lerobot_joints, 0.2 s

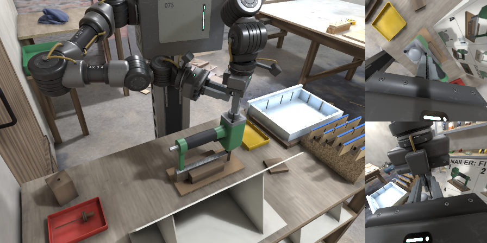R joints 74 39 -90 126 -1 -36 -102, 547 -8 308, 61 77 -17, 78 -62 0, 24. L joints 123 -7 -131 79 -51 40 -133, 566 15 266, 0 0 -100, 75 -66 0, 4. Torso joints 756. Base. Camera 1093 -322 687, -75 25 -61, 31 95 1
{"right_j1.pos": 74.4, "right_j2.pos": 39.3, "right_j3.pos": -89.7, "right_j4.pos": 125.8, "right_j5.pos": -0.5, "right_j6.pos": -35.9, "right_j7.pos": -101.9, "right_grip.pos": 22, "left_j1.pos": 123.0, "left_j2.pos": -7.1, "left_j3.pos": -130.7, "left_j4.pos": 79.2, "left_j5.pos": -50.6, "left_j6.pos": 40.2, "left_j7.pos": -132.9, "left_grip.pos": 3, "t1.pos": 755.7, "forward.pos": 0.0, "left.pos": 0.0, "turn_left.pos": 0.0}

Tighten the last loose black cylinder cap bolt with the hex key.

{"right_j1.pos": 74.8, "right_j2.pos": 40.4, "right_j3.pos": -89.7, "right_j4.pos": 125.5, "right_j5.pos": -1.2, "right_j6.pos": -33.1, "right_j7.pos": -101.5, "right_grip.pos": 22, "left_j1.pos": 122.7, "left_j2.pos": -7.1, "left_j3.pos": -130.4, "left_j4.pos": 79.1, "left_j5.pos": -51.2, "left_j6.pos": 39.9, "left_j7.pos": -131.0, "left_grip.pos": 0, "t1.pos": 755.6, "forward.pos": 0.0, "left.pos": 0.0, "turn_left.pos": 0.0}
